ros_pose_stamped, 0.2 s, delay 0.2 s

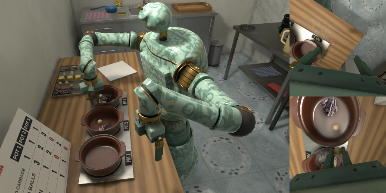R 476 -65 127, 0 0 -100, 100 2 0, 23. L 400 421 253, 0 0 -100, 0 100 0, 110. Base. Camera 613 823 794, -35 -72 -60, -89 45 -1
right_pose: {position: {x: 0.4758, y: -0.0653, z: 0.1269}, orientation: {x: -0.701, y: -0.713, z: 0.003, w: 0.000}}
right_gripper: {position: 0.0234}
left_pose: {position: {x: 0.3997, y: 0.4211, z: 0.2532}, orientation: {x: 0.001, y: -1.000, z: 0.000, w: 0.001}}
left_gripper: {position: 0.1100}
base: {forward: 0.0000, left: 0.0000, turn_left: 0.000}

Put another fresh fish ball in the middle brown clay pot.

right_pose: {position: {x: 0.4647, y: 0.0155, z: 0.1082}, orientation: {x: -0.683, y: -0.730, z: 0.001, w: -0.001}}
right_gripper: {position: 0.0214}
left_pose: {position: {x: 0.3998, y: 0.4209, z: 0.2532}, orientation: {x: 0.001, y: -1.000, z: 0.000, w: 0.000}}
base: {forward: -0.0001, left: -0.0001, turn_left: 0.000}
